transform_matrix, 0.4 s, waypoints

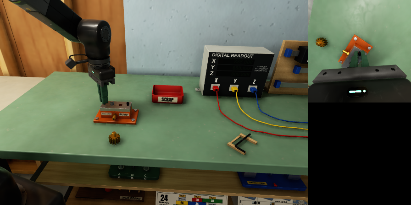R 456 -74 73, 0 0 -100, 55 83 0, 9. Camera -69 -455 415, 82 30 -49, 35 -94 2
matrix: -0.834 0.553 -0.001 0.456 0.553 0.833 -0.004 -0.074 -0.002 -0.004 -1.000 0.073; gripper: 0.009

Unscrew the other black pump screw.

matrix: -0.833 0.553 0.000 0.456 0.553 0.833 -0.004 -0.074 -0.002 -0.004 -1.000 0.071; gripper: 0.008
